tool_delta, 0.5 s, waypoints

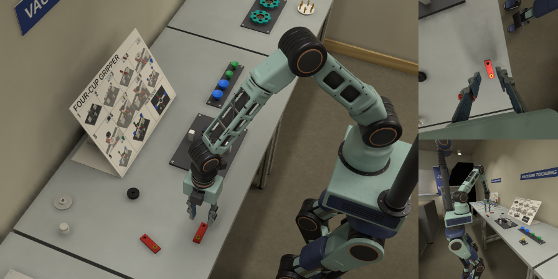R 26 1338 852, 0 100 0, 92 0 -39, 44. Base. Camera 1424, 3 76 65, 100 -4 0

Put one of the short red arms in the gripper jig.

R485504522500499500500 B500500500
